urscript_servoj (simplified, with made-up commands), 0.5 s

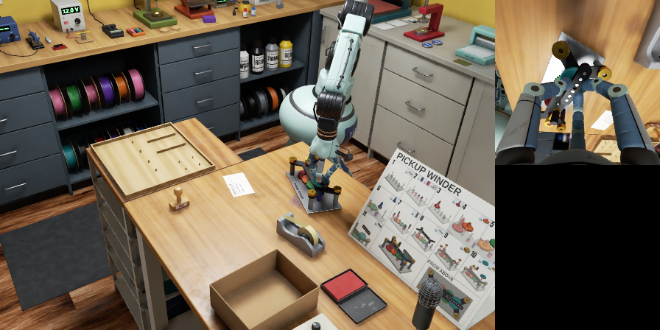R joints 75 39 84 10 53 57, 128 -564 908, -1 -4 -100, -73 -68 4, 17, tips 0 -19 146, 13 9 145, -12 9 144. Torso joints 233. Base. Camera 563 -1799 1824, -41 72 -56, 87 50 1
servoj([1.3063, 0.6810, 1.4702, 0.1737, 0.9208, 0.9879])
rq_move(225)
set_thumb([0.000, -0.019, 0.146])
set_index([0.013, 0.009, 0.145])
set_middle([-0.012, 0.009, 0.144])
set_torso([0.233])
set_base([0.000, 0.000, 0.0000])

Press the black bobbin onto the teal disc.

servoj([1.3061, 0.6807, 1.4701, 0.1730, 0.9217, 0.9886])
rq_move(209)
set_thumb([0.000, -0.023, 0.146])
set_index([0.016, 0.011, 0.145])
set_middle([-0.016, 0.011, 0.145])
